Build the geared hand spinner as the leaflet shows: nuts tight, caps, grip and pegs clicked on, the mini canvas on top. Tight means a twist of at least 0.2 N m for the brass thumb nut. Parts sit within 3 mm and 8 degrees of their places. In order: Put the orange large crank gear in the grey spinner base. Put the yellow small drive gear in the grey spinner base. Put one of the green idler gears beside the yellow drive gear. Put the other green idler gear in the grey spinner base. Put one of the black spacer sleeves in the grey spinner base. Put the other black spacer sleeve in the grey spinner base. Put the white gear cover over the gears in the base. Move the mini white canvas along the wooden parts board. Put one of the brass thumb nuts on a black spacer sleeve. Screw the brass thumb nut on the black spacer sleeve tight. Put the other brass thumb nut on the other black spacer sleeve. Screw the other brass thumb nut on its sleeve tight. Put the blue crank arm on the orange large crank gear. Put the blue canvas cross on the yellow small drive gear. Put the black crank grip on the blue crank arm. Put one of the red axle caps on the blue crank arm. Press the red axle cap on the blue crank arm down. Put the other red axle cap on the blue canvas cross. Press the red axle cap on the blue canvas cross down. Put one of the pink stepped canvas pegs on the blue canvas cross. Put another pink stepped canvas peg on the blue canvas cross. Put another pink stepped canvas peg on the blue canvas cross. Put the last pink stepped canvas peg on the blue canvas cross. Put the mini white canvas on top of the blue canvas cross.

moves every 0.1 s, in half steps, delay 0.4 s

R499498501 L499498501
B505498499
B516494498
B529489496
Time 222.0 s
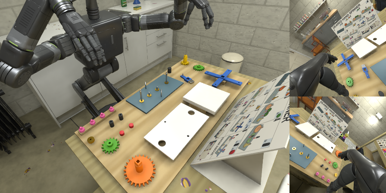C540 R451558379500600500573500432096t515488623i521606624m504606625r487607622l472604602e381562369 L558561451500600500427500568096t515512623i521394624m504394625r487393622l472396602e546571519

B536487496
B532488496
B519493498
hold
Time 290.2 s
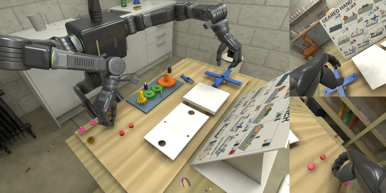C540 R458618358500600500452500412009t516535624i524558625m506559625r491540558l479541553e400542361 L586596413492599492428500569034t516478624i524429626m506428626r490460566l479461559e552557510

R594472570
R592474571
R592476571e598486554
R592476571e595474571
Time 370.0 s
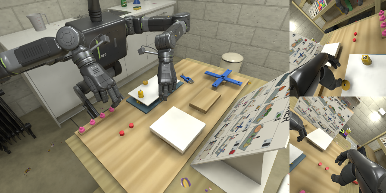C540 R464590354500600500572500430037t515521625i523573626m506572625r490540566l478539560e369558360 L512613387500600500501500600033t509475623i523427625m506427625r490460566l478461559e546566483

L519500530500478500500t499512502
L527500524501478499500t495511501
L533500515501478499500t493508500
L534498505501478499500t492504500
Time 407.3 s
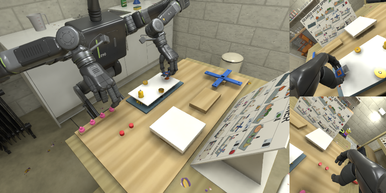C540 R464590354500600500572500430037t515521625i523573626m506572625r490540566l478539560e369557360 L521610426494600497428498570028t516476625i523433625m507433625r490458556l478459551e548543510

Lm500494500r500501503
Li500498500r500501506l501501505
Li500499500
Lr500501504l500500503
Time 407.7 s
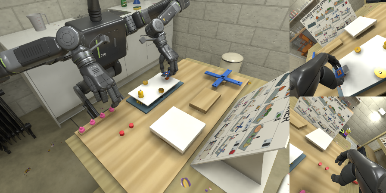C540 R464590354500600500572500430037t515521625i523573626m506572625r490540566l478539560e369557360 L521610426494600497428498570037t515480625i523428625m507428625r490458557l478459551e548543510

L499492501r500500502l500500502
L500472503r500500502l500500502
L510452504
L544446507
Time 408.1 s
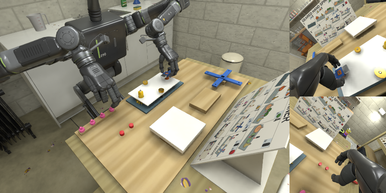C540 R464590354500600500572500430037t515521625i523573626m506572625r490540566l478539560e369557360 L521610426494600497428498570043t515482625i523425625m507424625r490460564l479460557e548543510

L579454508501500499500
L608474511l501501501e506514557
L620492512501500499500e506520551
L625504513500500497500
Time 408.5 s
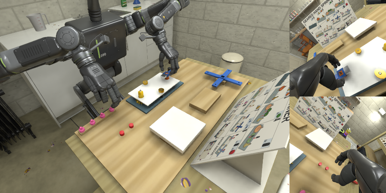C540 R464590354500600500572500430037t515521625i523573626m506572625r490540566l478539560e369557360 L522604426494600497428498570043t515483625i523425625m507424625r490460566l478460559e547541514

L623508512501500496500
L623510512
L622512510501498496500
L623512512e506522508
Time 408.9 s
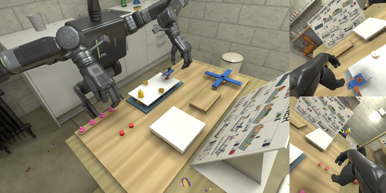C540 R464590354500600500572500430037t515521625i523573626m506572625r490540566l478539560e369557360 L542600427495600498428497570043t515483625i523425625m507424625r490460566l479461560e548545523

L623510512500500494500e504516504
L620512512e504514496
L619514510
L613522511500498497500
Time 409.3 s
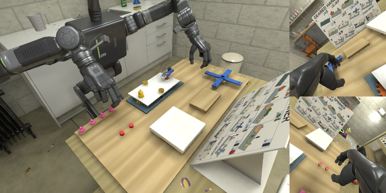C540 R464590354500600500572500430037t515521625i523573626m506572625r490540566l478539560e369557360 L566603429497600500428498569043t515483625i523425625m507424625r490460566l479461560e550550526

L600528509
L569534507500500497500
L538534504
L513522501500500497500
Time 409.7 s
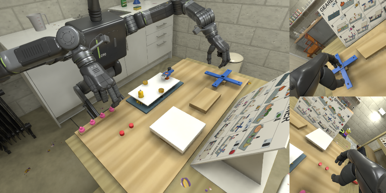C540 R464590355500600500572500430037t515521625i523573626m506572625r490540566l478539560e369557360 L589606431498600500428499570043t515483625i523425625m507424625r490460566l479461560e551554524

L501508501
hold
hold
hold
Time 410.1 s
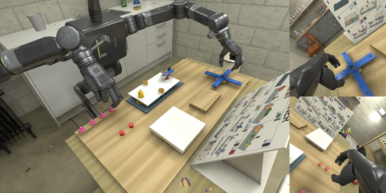C540 R464590354500600500572500430037t515521625i523573626m506572625r490540566l478539560e369557360 L602612433499600500428499570043t515483625i523425625m507424625r490460566l479461560e552558522

hold
hold
hold
L497496500
hold
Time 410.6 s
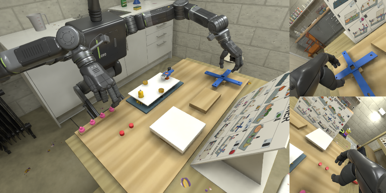C540 R464590354500600500572500430037t515521625i523573626m506572625r490540566l478539560e369557360 L601613432500600500428500569043t515483625i523425625m507424625r490460566l479461560e552558522

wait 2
L497518500
L497534500
L496544501
L499534501
L499520501
hold
L499498501
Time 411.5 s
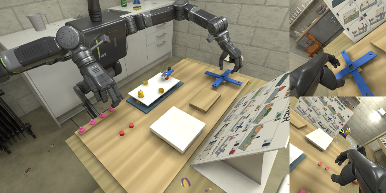C540 R464590354500600500572500430037t515521625i523573626m506572625r490540566l478539560e369557360 L601617432500600500428500569043t515483625i523425625m507424625r490460566l479461560e553560521

Le500494494
hold
hold
hold
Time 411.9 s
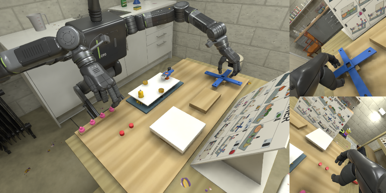C540 R464590355500600500572500430037t515521625i523573626m506572625r490540566l478539560e369557360 L601621432500600500428500569043t515483625i523425625m507424625r490460566l479461560e553561521

Lt500494500i500504500m500505500
hold
Li500504500m500505500
Lt500495500i500504500m500505500
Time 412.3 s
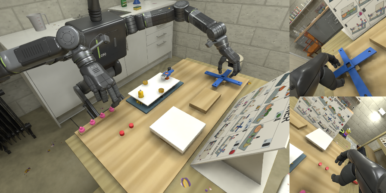C540 R464590354500600500572500430037t515521625i523573626m506572625r490540566l478539560e369557360 L601621432500600500428500569043t515483625i523425625m507424625r490460566l479461560e553560521

Lt499495500i500504500m500505500
Lt499495500i500504500m500505500
Lt500495500i500504500m500505500
Lt500495500i500504500m500505500
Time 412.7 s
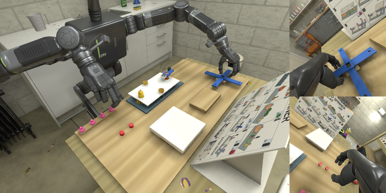C540 R464590354500600500572500430037t515521625i523573626m506572625r490540566l478539560e369557360 L601621432500600500428500569031t516476625i523430625m507430625r490460566l479461560e553560521

Lt500500499i500504500m499500500
Lt500500499i500502500
Lt501489497i500503499m500505498r500500499l500500499
Lt502479494i499507497m500510496r500500497l500500497
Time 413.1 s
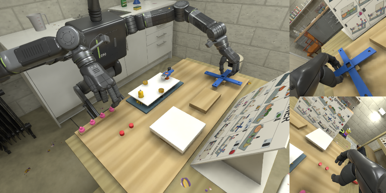C540 R464590354500600500572500430037t515521625i523573626m506572625r490540566l478539560e369557360 L601621432500600500428500569022t515472625i523435625m507435626r490460566l479461560e553560521

Lt503473491i498511496m500513495
Lr500500497l501500497
Lt502476492r500500497l501499497
R497498500 L499494501i499511497
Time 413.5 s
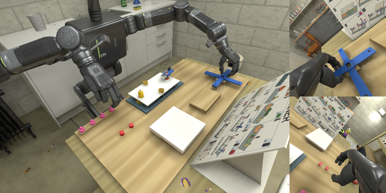C540 R464590354500600500572500430037t515521625i523573626m506572625r490540566l478539560e369557360 L601621432500600500428500569019t515470624i524436625m507436625r490460565l479461559e553560521

R487492490 L499482501r500500497l500500498
R477490478 L494464500l500500498
R474494475 L477444495r499500497l500500498
R480504480 L455434489
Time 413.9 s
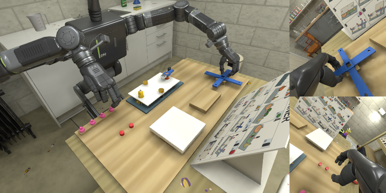C540 R464590354500600500572500430037t515521625i523573626m506572625r490540566l478539560e369557360 L601621432500600500428500569018t515469624i523436625m507436625r491460561l479460555e553560521

R489506492 L425440479499500501500
L404450472r500499499l500499499e494466500
L388466468499498501500e491466494
L382476465499498501500e493468482
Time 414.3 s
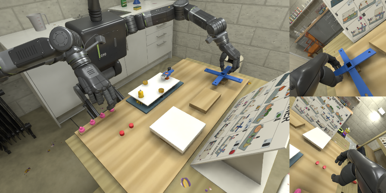C540 R460589350500600500572500430037t515521625i523573626m506572625r490540566l478539560e365559361 L598613431500600500428500569018t515469624i524436625m507436625r490460558l479460553e552557522

L380484465r500499499l500499499e494476477
L381484464497500503500e493474470
L381486467e491472463
L381486467r500498499
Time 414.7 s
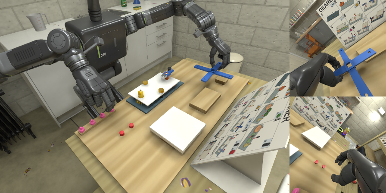C540 R460590350500600500572500430037t515521625i523573626m506572625r490540566l478539560e365559361 L578606425500600499427500568018t515469624i524436625m507436625r490459557l478459552e551551522

L380484465500498503500
L380486465
L381486467497498503500e481470436
L381486467e477470432
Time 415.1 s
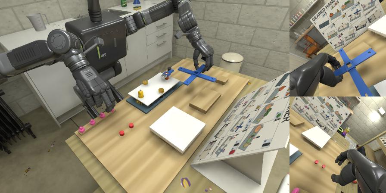C540 R460590350500600500572500430037t515521625i523573626m506572625r490540566l478539560e365559361 L556603418499600498427501568018t515469624i524436625m507436625r490458556l478459551e549546515

L381484467497500503500e470466428
L382488468e466472421
L382488468e461474420
L382488468499500501500e453476414
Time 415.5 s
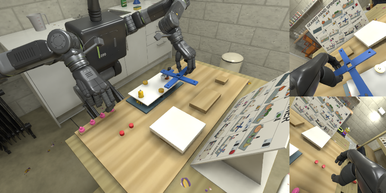C540 R460590350500600500572500430037t515521625i523573626m506572625r490540566l478539560e365559361 L534601411498600497426501567018t515469624i524436625m507436625r490457556l478459551e546540503

L387496470e451480418
L397504471499498501500e450484423
L426520481
L457528489
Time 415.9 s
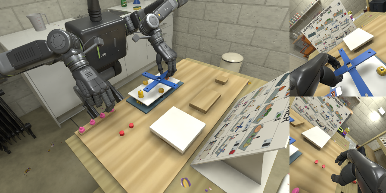C540 R459590350500600500572500430037t515521625i523573626m506572625r490540566l478539560e365559361 L511599405497600496426500567018t515469624i524436625m507436625r490457556l478459551e539535488

L484524499
L496510501t503477491m498513494
L500498503499502501500
hold
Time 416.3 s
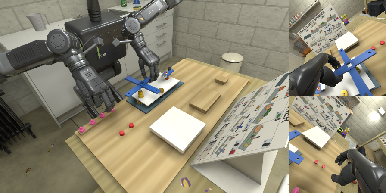C540 R459590350500600500572500430037t515521625i523573626m506572625r490540566l478539560e365559361 L496602400497600496425500566018t515469624i524436625m507436625r490457556l478459551e531534476

L500496503499500501500
hold
L500498503
hold
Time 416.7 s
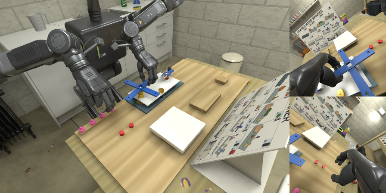C540 R459590350500600500572500430037t515521625i523573626m506572625r490540566l478539560e365559361 L495603400496600496426500567018t516469624i524435625m505437625r490457556l478459551e531535475

hold
Lt501477492m500512495
hold
L501498504
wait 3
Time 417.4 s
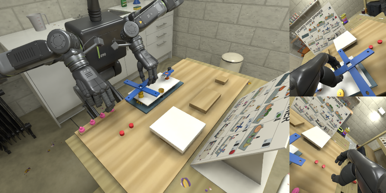C540 R459590350500600500572500430037t515521625i523573626m506572625r490540566l478539560e365559361 L495604400496600495426500567018t516469624i523435625m505437625r490457556l478459551e531535475

hold
L500500503496504501500
L500502503494508503500
L501502504493510504500
L501502504493508504500
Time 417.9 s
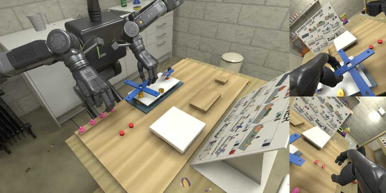C540 R459590350500600500572500430037t515521625i523573626m506572625r490540566l478539560e365559361 L496604400496600495426500567018t516470624i523436625m505437625r490457556l478459551e532535476

L501504504494506503500
L500508503t500477492i499512496m500512496
L500510503
L500512503
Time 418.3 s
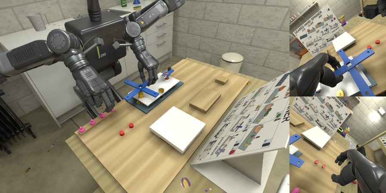C540 R460590350500600500572500430037t515521625i523573626m506572625r490540566l478539560e365559361 L496604400493599492429501571018t516470624i523436625m505437625r490457556l478459551e534537478

L500510503
L500510503
L500510503
L500510503
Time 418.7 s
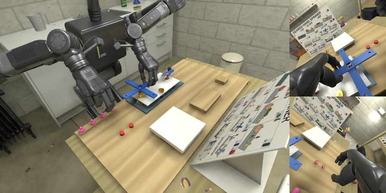C540 R459590350500600500572500430037t515521625i523573626m506572625r490540566l478539560e365559361 L496607400493599491430501571018t514470624i524436625m506436625r490457556l478459551e535538478

L500510503
L500510503
L500510503e499502496
L500510503e499502496
